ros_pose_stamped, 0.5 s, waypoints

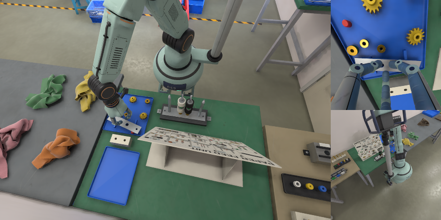R 350 -211 813, 0 1 -100, 68 73 1, 19, tips 0 -18 147, 14 8 147, -16 9 147. Base. Camera 626 71 1484, -47 -11 -88, -18 98 -3
pose: {position: {x: 0.3498, y: -0.2112, z: 0.8133}, orientation: {x: 0.368, y: 0.930, z: 0.003, w: 0.000}}
gripper: {position: 0.0193}
thumb: {thumb_x: 0.0000, thumb_y: -0.0180, thumb_z: 0.1467}
index: {index_x: 0.0136, index_y: 0.0084, index_z: 0.1468}
middle: {middle_x: -0.0164, middle_y: 0.0094, middle_z: 0.1465}
base: {forward: 0.0000, left: 0.0000, turn_left: 0.000}

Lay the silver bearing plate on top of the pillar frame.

pose: {position: {x: 0.3532, y: -0.2127, z: 0.7838}, orientation: {x: 0.389, y: 0.921, z: 0.009, w: 0.002}}
gripper: {position: 0.0679}
thumb: {thumb_x: 0.0000, thumb_y: -0.0423, thumb_z: 0.1468}
index: {index_x: 0.0365, index_y: 0.0213, index_z: 0.1467}
middle: {middle_x: -0.0365, middle_y: 0.0206, middle_z: 0.1465}
base: {forward: 0.0001, left: -0.0001, turn_left: 0.000}
